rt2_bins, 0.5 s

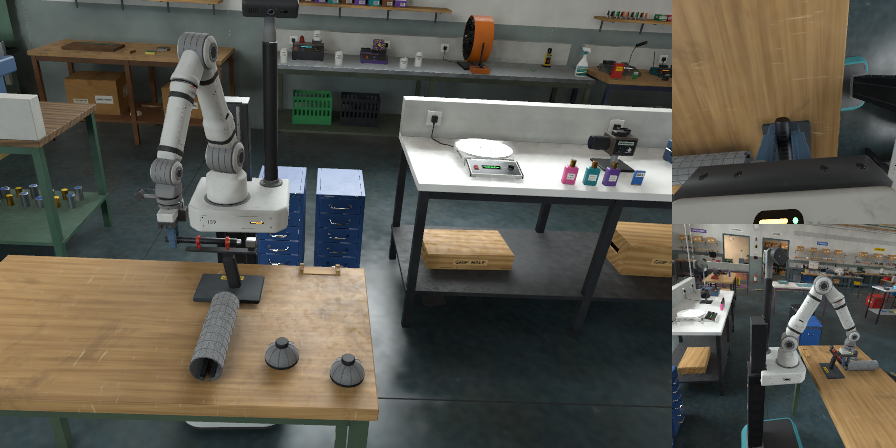R 433 -106 167, 0 0 -100, -100 5 0, 18. Base. Camera 1782 263 948, -88 7 -47, 5 100 5

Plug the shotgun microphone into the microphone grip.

0 129 134 128 128 128 128 255 128 128 128
